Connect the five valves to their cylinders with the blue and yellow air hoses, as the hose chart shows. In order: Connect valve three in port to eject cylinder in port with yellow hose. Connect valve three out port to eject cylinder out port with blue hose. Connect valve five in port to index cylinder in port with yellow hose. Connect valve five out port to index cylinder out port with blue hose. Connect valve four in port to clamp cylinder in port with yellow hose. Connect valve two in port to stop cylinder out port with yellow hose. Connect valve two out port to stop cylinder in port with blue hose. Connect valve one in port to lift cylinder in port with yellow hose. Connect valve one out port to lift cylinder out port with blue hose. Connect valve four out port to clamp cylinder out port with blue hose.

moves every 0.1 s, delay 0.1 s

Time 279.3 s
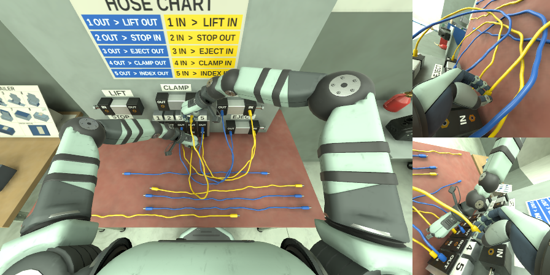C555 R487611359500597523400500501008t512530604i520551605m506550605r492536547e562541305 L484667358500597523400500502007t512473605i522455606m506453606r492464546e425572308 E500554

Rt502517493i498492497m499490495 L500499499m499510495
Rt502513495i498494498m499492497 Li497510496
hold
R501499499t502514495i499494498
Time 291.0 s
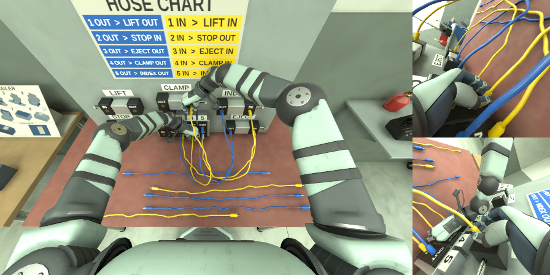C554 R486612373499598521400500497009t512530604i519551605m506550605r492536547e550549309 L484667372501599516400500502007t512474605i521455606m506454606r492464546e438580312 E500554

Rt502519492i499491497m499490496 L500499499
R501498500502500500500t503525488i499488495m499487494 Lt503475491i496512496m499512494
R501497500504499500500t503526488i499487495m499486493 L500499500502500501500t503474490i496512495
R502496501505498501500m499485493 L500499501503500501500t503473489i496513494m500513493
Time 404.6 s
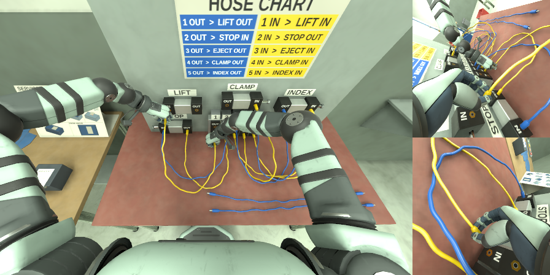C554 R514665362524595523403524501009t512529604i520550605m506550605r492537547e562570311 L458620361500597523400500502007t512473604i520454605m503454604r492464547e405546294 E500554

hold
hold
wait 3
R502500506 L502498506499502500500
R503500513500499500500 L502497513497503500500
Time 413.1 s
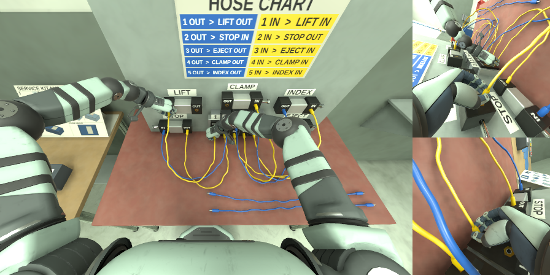C554 R514666375522591535403523501007t512530604i516550605m504549605r492534552e559576311 L459621374501593536400500501007t513470604i519451605m506450605r492466552e409550298 E500554

R503497502i500480491r500500498 L498498501500501500500t505465479r500500498
R503497504501499500500 L498498503500502500500
R504498505501498500500t505534480r500500498 L499499505500502501500r500499498
R503498504i495482491r500500498
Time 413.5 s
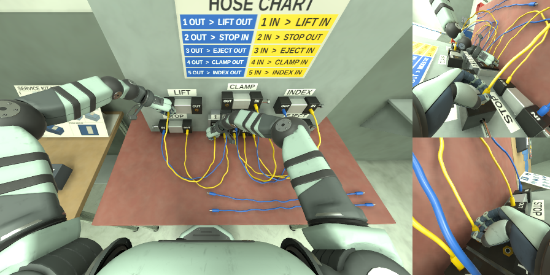C554 R515666376521591535403523499007t513530604i522548605m505549605r492534550e558576312 L458621375502594535400500504007t513470604i519450605m507450605r492466550e409550299 E500554

L499499504
Lr500499498
Rm499482490r500501499
R502499504
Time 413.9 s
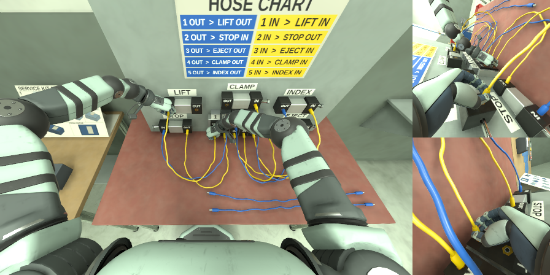C554 R515666376521591536403523497007t513530604i521549605m505549605r492534548e558576312 L458621375501594535400500505007t513470604i519450605m507450605r492465547e410550301 E500554

R502499505 L499498505
R502500506 L498498505501500500500
R502499507r500501499 L498498506
R502499508501500500500 L498499507501500500500
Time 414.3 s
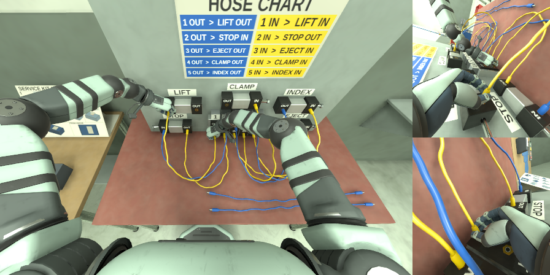C554 R515666377521591535403523497007t514530604i521549605m506549605r492535548e557577313 L458620376502594535400500505007t513470604i519450605m507450605r492464547e411550301 E500554

R503499508 L498499508501500500500
R503498509
hold
R503499508502500500500
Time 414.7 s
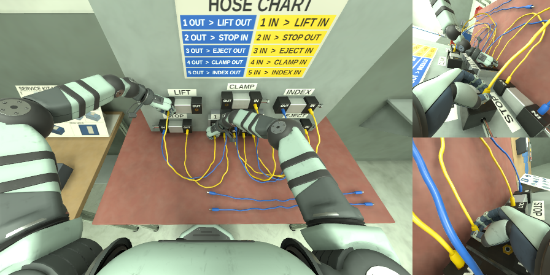C554 R515666378520591535403523496007t515530604i521550605m507549605r492536547e556578313 L458621377502594534400500507007t514469604i519450605m507450605r492464547e412551303 E500554

hold
Lt504466481i497520491r500499500
R503498508
R503498509 L498498508
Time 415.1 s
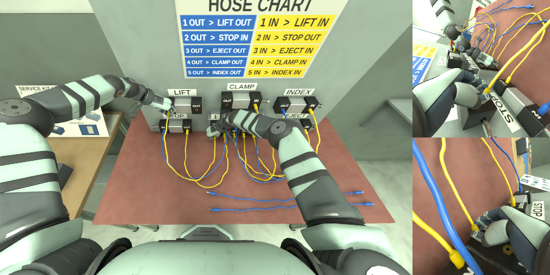C554 R515666378520591536403523496007t515530604i521550605m507549605r492536547e556578313 L458621377502594534400500506007t515469604i522450605m507450605r492464547e412551303 E500554

R504497510 L498498508
R504497511t501534481i495480491r500501500 L498498509501500500500
R505498512502500500500 L498499510
R505498513 L498499511
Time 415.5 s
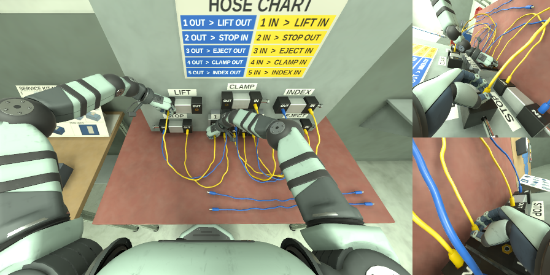C554 R515666379520591535403523495007t515531604i520551605m507549605r492536547e555578314 L458620378503594534400500508006t515469604i523450605m508449605r492464547e413551304 E500554

R505498513t503534480i496480491 L498499511502499500500
hold
R504500510
R504499509501501499500
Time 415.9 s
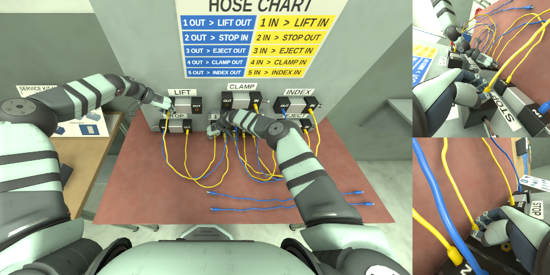C554 R515666380519591536403523495007t515531604i523550606m507550605r492537547e555579313 L458620378503594534400500508006t516468604i523450606m508449605r492464547e413551304 E500554

R504499509
hold
R504499509501501500500
hold
R504499506 L498500511
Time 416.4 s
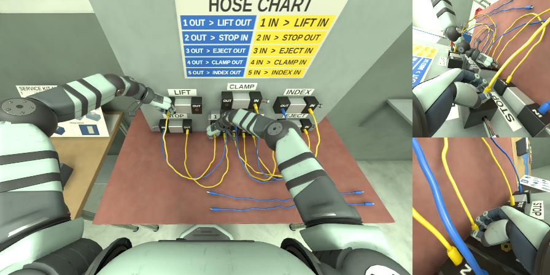C554 R515666380520591536403523494007t516531604i523550606m507550605r492536547e554579314 L458620378503594534400500508006t516468604i523450606m508449605r492464547e413551304 E500554

R503500503
R502500501 L499499511
R502500499 L498500510
R501500498 L497499509
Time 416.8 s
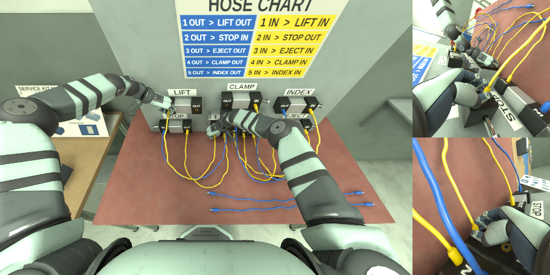C554 R515666379520591537403523495007t515531604i523550605m507550605r492537547e556578313 L458620378503594534400500508006t516468604i523449606m508449605r492464547e413551303 E500554

R501500498
hold
Rt506534480i494480491
hold
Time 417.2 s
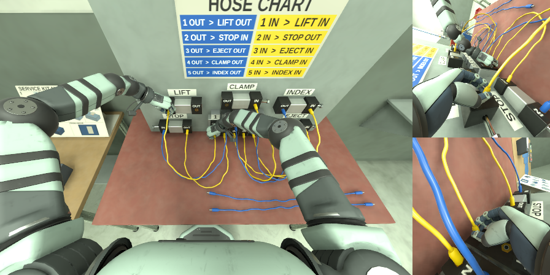C554 R515666378520591537403523496006t514531604i522549605m507550605r492537547e556577313 L458620378503594534400500508006t516468604i523449606m508449605r492464547e413551303 E500554

hold
L498499505
L499499500
L500499497
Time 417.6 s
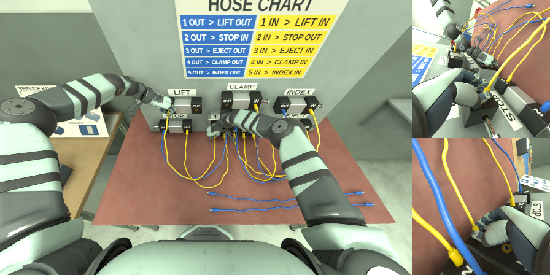C554 R515666378520591537403523495007t514531604i518550606m506550605r492537547e556577312 L458620378503594535400500508006t516468604i523449606m508449605r492464547e413551302 E500554

L501499495t503467480i493520491
L501499494t503466479i493521490m496521489
L501499493
hold
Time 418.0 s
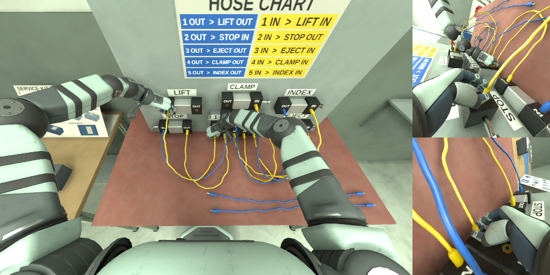C555 R515666376520591536403523495007t514531604i518551606m506550605r492537547e557576311 L458620375503593536400500507006t514468604i523451606m507449605r492464547e411550299 E500554

hold
hold
Rt503519492i500489496m499490496 L502498497t505468482i495518492m497519490
Rt501500500i500499500m500499500 L502498498t502483492i497509496m498510495r500502503
R502498498t500499500i499501500m500501500 Lt500502499i498499499m499499498r500501504
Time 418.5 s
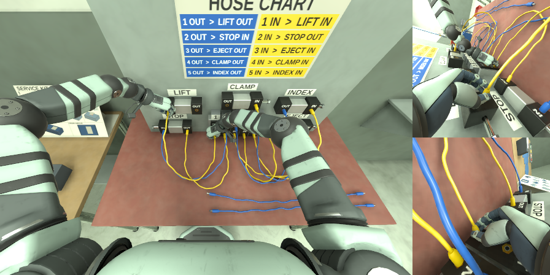C555 R515666376520591536403523495008t514530604i519551606m506550605r492537547e558576311 L458620375502593536400500506006t513469604i523451605m507449606r492464547e410549299 E500554

R501496497i499501500 L501496497t500508501i497493500m499495500r500502506
R500492495t500500499m500500499 L501492495t500509501i498493500m499494500r500502506
R499487491i500501499m500500499 L501487491i499494500r500501504
R497482484t500495500i499504499m500504500 L500482484t500503500i500498500m500499500r500500502
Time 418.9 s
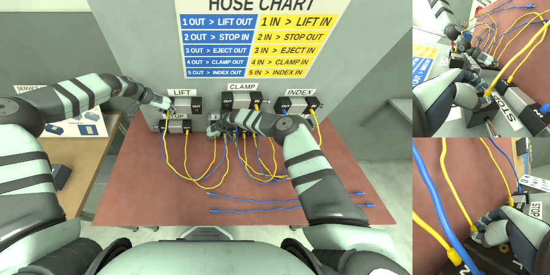C555 R515664375520591536403524496011t514529604i518553606m506551605r492537547e558574311 L458618374503593535400500507020t513477605i520444605m505444605r492467554e410548298 E500554

R498478479t499494501i501504500m500505501r500499504 L500480479
R507475480500503501500i501503500m499504500 L502487481499497500500t500499500i500501500
R518474483500506502500r500499504e530480494 L504497484499494499500
R525471484499508503500t499499500i501500500m499500500r500499504e536479490 L506502484499493499500
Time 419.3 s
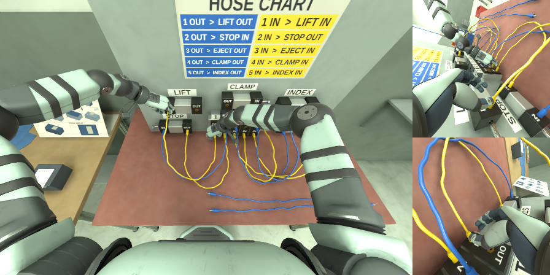C554 R518652367521591536402522500021t514523604i519556605m506556605r492535551e570562310 L459612366502594535400501502022t513478605i520444605m505444605r492466555e404544292 E500554

R529467483499510503500i501500500r500499504e537476486 L506503483499492499500e489505493
R530464481500510502500r500499504e536475483 L506503483498490499500
R529464480500510502500 L505504482498489498500
R528465481499512503500 L505502482499488498500
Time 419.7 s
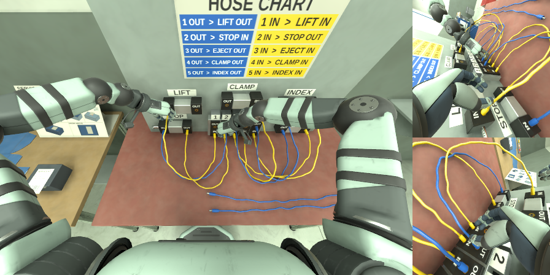C554 R528639360522592533403519513021t513523604i520556605m505556605r492534555e583553304 L460614360499594533401502489021t513477605i520444605m505444605r492466555e400545289 E500554

R527468483499514504500 L505503482498486498500
R524472486499515504500 L504503485497486498500
R519477488499516504500 L504502489498486498500
R515482491499516504500 L503501492498486498500
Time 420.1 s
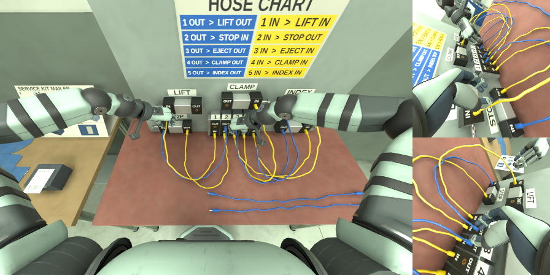C554 R539626353523594527407513534021t513523604i520556605m505556605r492534556e596545294 L462615354495596529405504469021t513477605i520444605m505444605r492466555e396545286 E500554

R512486492499516504500 L502501493498487498500
R510487493499516504500 L502500494498486498500
R509488494499516504500e508500492 L501500494498486498500
R509489494500515504500 L502500494498487498500
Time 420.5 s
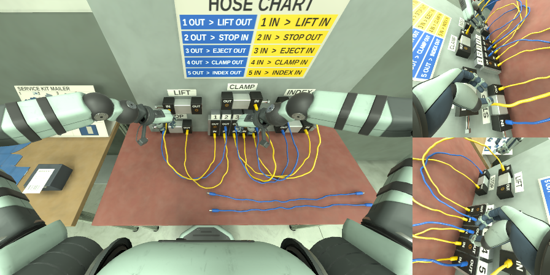C554 R545619350522596519419507558021t513523604i520556605m505556605r492534556e603542287 L463616350492597524416506447021t513477605i520444605m505444605r492466555e395545285 E500554

R508491495500513503500 L502500495498488498500
R506493496499510503500 L501500496499491498500
R503495497500507502500 L500500497499494499500
R501496498 L500500498499496500500
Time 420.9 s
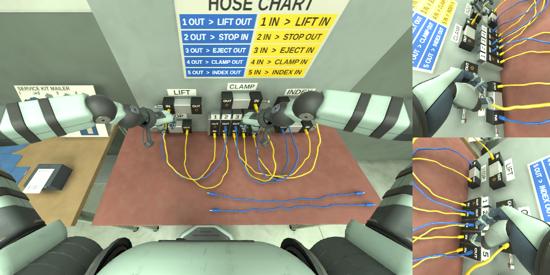C554 R547617348520597515429504570021t513523604i520556605m505556605r492534556e605541284 L463616349491597520424507436021t513477605i520444605m505444605r492466555e396544285 E500554

R500498498500501500500
hold
R500500499
hold
B494496500
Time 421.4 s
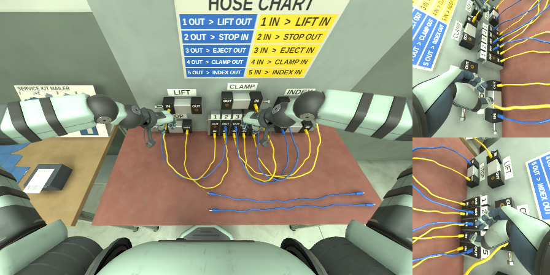C554 R547616348521597515430504571021t513523604i520556605m505556605r492534556e605541284 L463616349491598520425506434021t513477605i520444605m505444605r492466555e396543286 E500554

B483489500
B472481500
B463475500
B456470500
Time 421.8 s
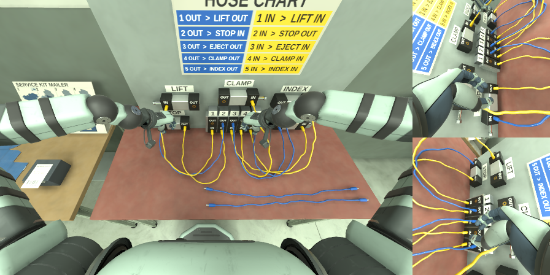C555 R548616346521597515430504571021t513523604i520556605m505556605r492534556e607541281 L464616348491598519425506434021t513477605i520444605m505444605r492466555e397543284 E500554

B451467500
B450466499
B452468499
B458471500
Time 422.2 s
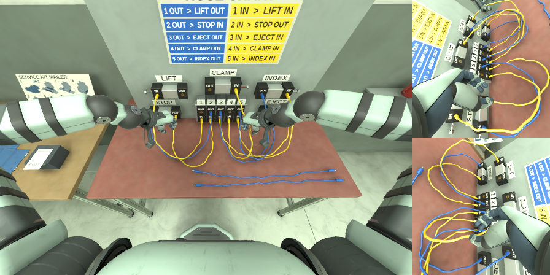C554 R547616348521597515430504571021t513523604i520556605m505556605r492534556e603541287 L463616349490598520425506434021t513477605i520444605m505444605r492466555e394543289 E500554

B465476500
B474482500
B484490500
hold
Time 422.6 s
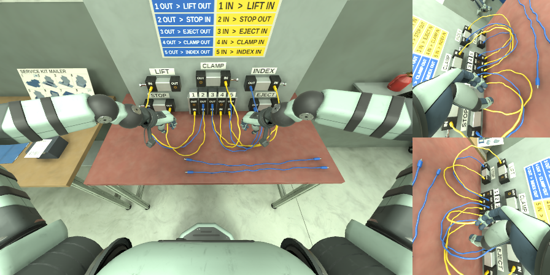C554 R547616349520597515430503571021t513523604i520556605m505556605r492534556e603541287 L463616350490598520425506434021t513477605i520444605m505444605r492466555e395544288 E500554

hold
hold
hold
hold
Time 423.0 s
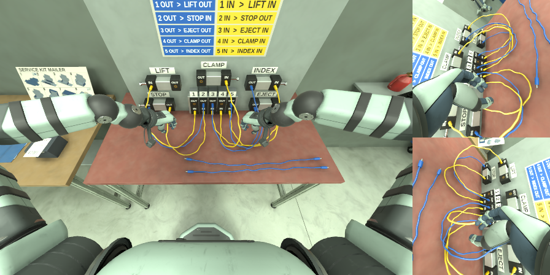C555 R548616348521597515430504571021t513523604i520556605m505556605r492534556e606541283 L463617349491598519425506434021t513477605i520444605m505444605r492466555e397543285 E500554

hold
hold
hold
hold
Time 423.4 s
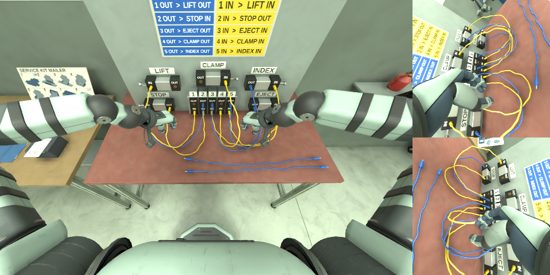C554 R547616348521597515430504571021t513523604i520556605m505556605r492534556e605541284 L463616349490598520425506434021t513477605i520444605m505444605r492466555e396543286 E500554

R510504499500502500500 L500501499
R523508498500504501500 L501502498500499500500
R535511498500505502500 L503503497500498500500
R543515499500506502500 L504504498500498500500
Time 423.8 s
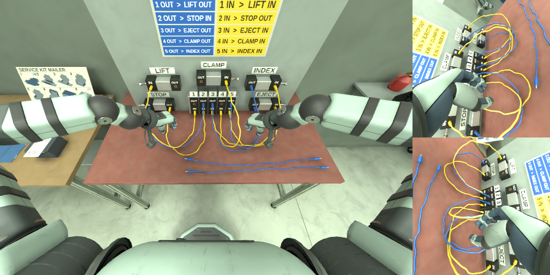C554 R554619348520597514433503574021t513523604i520556605m505556605r492534556e608543281 L463617349490598519426506433021t513477605i520444605m505444605r492466555e397544286 E500554

R547517499500507502500 L504505499500498500500
R548518499500507502500 L502506499500498499500
R548518499500508502500 L501506498500497499500
R548518499499508501500 L502506498499497499500
